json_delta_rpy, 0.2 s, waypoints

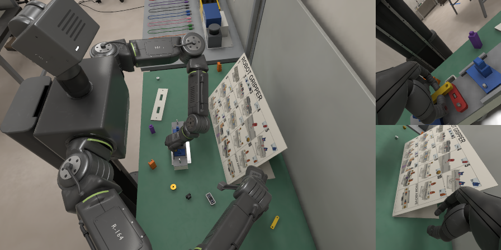R 502 -199 200, 0 0 -100, 52 85 0, 11, tips 12 23 104, 13 57 106, 5 36 62, -9 34 55, -18 33 50. L 260 27 92, -4 0 -100, 100 0 -4, 3, tips 15 -27 90, 15 -48 91, 6 -38 53, -9 -36 47, -19 -35 43. Base. Camera 329 -423 912, 0 56 -83, 99 -9 -7

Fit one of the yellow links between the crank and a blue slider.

{"right": {"position": {"x": 0.0, "y": 0.1, "z": 0.0}, "rotation": {"roll": -0.1, "pitch": 0.0, "yaw": 0.0}, "thumb": {"thumb_x": 0.1, "thumb_y": -0.2, "thumb_z": 0.0}, "index": {"index_x": -0.9, "index_y": -0.8, "index_z": -0.1}, "middle": {"middle_x": -0.3, "middle_y": 0.2, "middle_z": -0.5}, "ring": {"ring_x": 0.0, "ring_y": 0.4, "ring_z": -0.3}, "little": {"little_x": -0.1, "little_y": 0.0, "little_z": -0.2}}, "left": {"position": {"x": -0.1, "y": 0.5, "z": -2.4}, "rotation": {"roll": 0.0, "pitch": -0.1, "yaw": 0.0}, "grip": 0.00, "thumb": {"thumb_x": 0.8, "thumb_y": -5.9, "thumb_z": -2.3}, "index": {"index_x": 0.9, "index_y": 5.8, "index_z": -3.6}, "middle": {"middle_x": 0.0, "middle_y": 0.0, "middle_z": -0.1}, "ring": {"ring_x": -0.3, "ring_y": 0.6, "ring_z": -0.4}, "little": {"little_x": 0.3, "little_y": 0.0, "little_z": 0.0}}, "base": {"forward": 0.0, "left": 0.1, "turn_left": 0.0}}
